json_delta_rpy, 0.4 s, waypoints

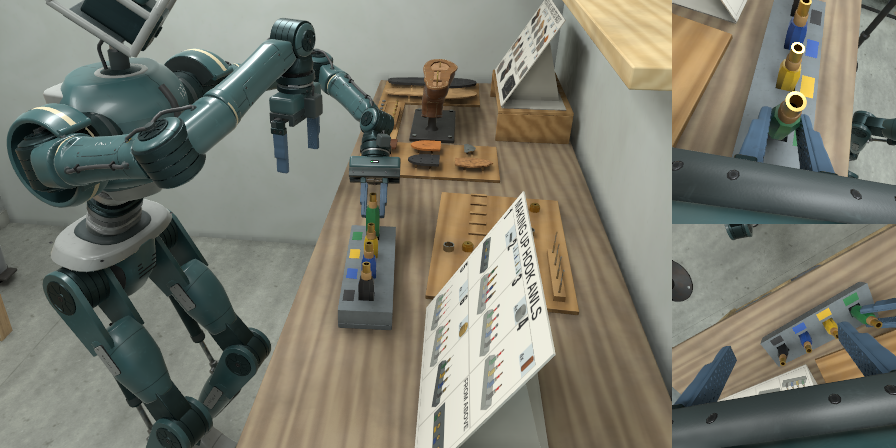R 417 2 1114, 0 0 -100, 0 100 0, 110. L 493 184 920, 23 -67 -70, -95 -32 0, 28. Base. Camera 938 -950 1565, -37 79 -48, 91 42 -2

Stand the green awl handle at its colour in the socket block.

{"right": {"position": {"x": -0.1, "y": 0.1, "z": 0.0}}, "left": {"position": {"x": 0.3, "y": 1.5, "z": -28.1}, "rotation": {"roll": -0.2, "pitch": -0.2, "yaw": 0.1}, "grip": 0.16}, "base": {"forward": -0.1, "left": -0.2, "turn_left": 0.0}}
